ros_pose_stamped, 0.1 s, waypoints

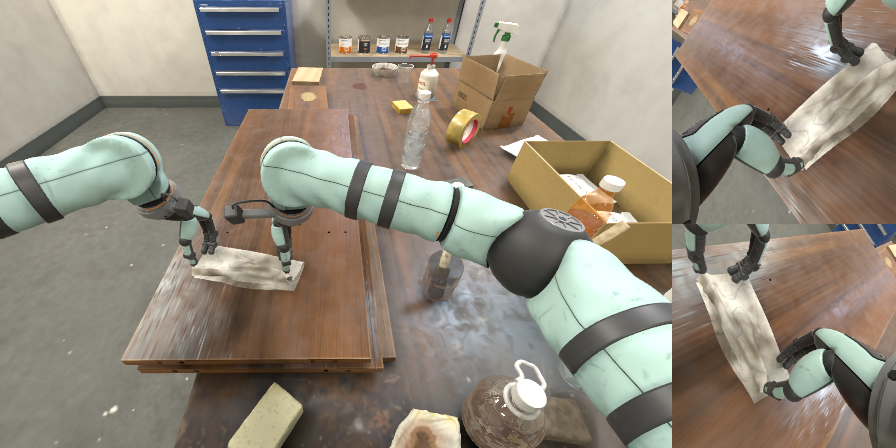R 554 82 79, -38 0 -93, 91 21 -37, 31, tips 13 18 105, 18 61 106, 4 61 105. L 570 234 80, -37 0 -93, -91 21 36, 30, tips 13 -18 104, 18 -61 105, 3 -61 105. Camera 220 0 483, 73 -2 -69, -2 -100 1
right_pose: {position: {x: 0.5542, y: 0.0819, z: 0.0794}, orientation: {x: -0.616, y: -0.764, z: 0.121, w: 0.149}}
right_gripper: {position: 0.0307}
right_thumb: {thumb_x: 0.0128, thumb_y: 0.0175, thumb_z: 0.1046}
right_index: {index_x: 0.0177, index_y: 0.0610, index_z: 0.1057}
right_middle: {middle_x: 0.0036, middle_y: 0.0605, middle_z: 0.1052}
left_pose: {position: {x: 0.5703, y: 0.2341, z: 0.0795}, orientation: {x: 0.617, y: -0.764, z: -0.120, w: 0.146}}
left_gripper: {position: 0.0304}
left_thumb: {thumb_x: 0.0128, thumb_y: -0.0180, thumb_z: 0.1042}
left_index: {index_x: 0.0180, index_y: -0.0611, index_z: 0.1055}
left_middle: {middle_x: 0.0033, middle_y: -0.0610, middle_z: 0.1055}

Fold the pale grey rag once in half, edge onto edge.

right_pose: {position: {x: 0.5543, y: 0.0806, z: 0.0799}, orientation: {x: -0.616, y: -0.765, z: 0.119, w: 0.147}}
right_gripper: {position: 0.0305}
right_thumb: {thumb_x: 0.0128, thumb_y: 0.0176, thumb_z: 0.1046}
right_index: {index_x: 0.0178, index_y: 0.0609, index_z: 0.1058}
right_middle: {middle_x: 0.0033, middle_y: 0.0606, middle_z: 0.1050}
left_pose: {position: {x: 0.5704, y: 0.2354, z: 0.0796}, orientation: {x: 0.618, y: -0.764, z: -0.119, w: 0.144}}
left_gripper: {position: 0.0305}
left_thumb: {thumb_x: 0.0126, thumb_y: -0.0174, thumb_z: 0.1043}
left_index: {index_x: 0.0179, index_y: -0.0621, index_z: 0.1053}
left_middle: {middle_x: 0.0032, middle_y: -0.0611, middle_z: 0.1054}
